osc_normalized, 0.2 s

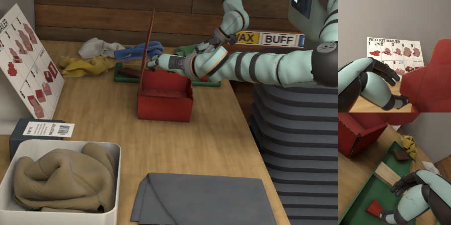R 309 -273 56, 0 0 -100, 98 -20 0, 39, tips 13 14 104, 18 65 105, 3 65 105. L 484 162 193, 19 -81 -55, -97 -7 -24, 30, tips 12 -18 105, 18 -61 105, 3 -60 105. Base. Camera 569 1490 645, -8 -91 -40, -100 5 7

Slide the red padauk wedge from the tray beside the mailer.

[-0.015, -0.010, -0.043, -0.002, 0.002, -0.016, 0.03, 0.000, 0.000, 0.000, 0.000, 0.000, 0.000, 0.000, 0.000, 0.000, 0.034, 0.031, 0.024, -0.109, 0.035, 0.069, 0.25, 0.000, 0.000, 0.000, 0.000, 0.000, 0.000, 0.000, 0.000, 0.000, 0.000, 0.000, 0.000]
